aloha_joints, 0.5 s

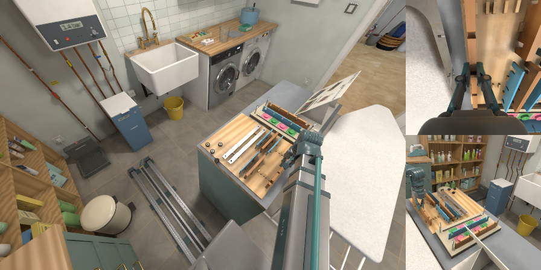R joints -20 91 40 44 0 -91 20, 561 189 901, 0 0 -100, 0 100 0, 11. Torso joints 630. Base. Camera 6 225 1613, 42 45 -79, 73 -68 0
[-0.352, 1.588, 0.040, 0.044, 0.003, -1.588, 0.353, 0.12, 0.630, 0.000, 0.000, 0.000]

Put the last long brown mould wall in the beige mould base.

[-0.352, 1.688, 0.042, 0.046, 0.003, -1.689, 0.353, 0.00, 0.630, 0.000, 0.000, 0.000]
